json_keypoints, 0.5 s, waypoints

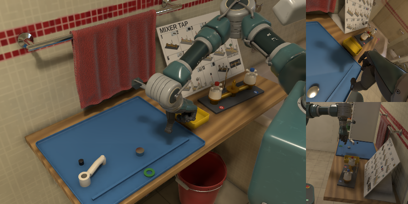R 415 -155 94, 0 0 -100, 1 -100 0, 36, tips 15 11 114, 15 82 115, 6 43 74, -10 40 66, -21 39 60. Base. Camera 49 486 698, 48 -67 -57, -81 -58 1
{"arm": {"points": [414.5, -154.8, 214.4, 414.7, -127.1, 94.3, 415.0, -183.4, 94.5], "thumb": [15.5, 11.4, 114.3], "index": [15.3, 82.1, 114.9], "middle": [5.9, 43.3, 74.5], "ring": [-9.8, 40.0, 65.6], "little": [-21.3, 38.9, 59.9]}, "base": [0.0, 0.0, 0.000]}

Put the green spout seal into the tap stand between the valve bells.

{"arm": {"points": [413.5, -66.4, 187.9, 417.3, -41.7, 67.8, 409.6, -92.4, 68.0], "thumb": [16.6, 16.8, 106.9], "index": [16.3, 76.9, 108.0], "middle": [6.0, 43.3, 74.7], "ring": [-9.8, 40.0, 66.5], "little": [-21.3, 38.9, 59.0]}, "base": [-0.1, 0.0, 0.000]}
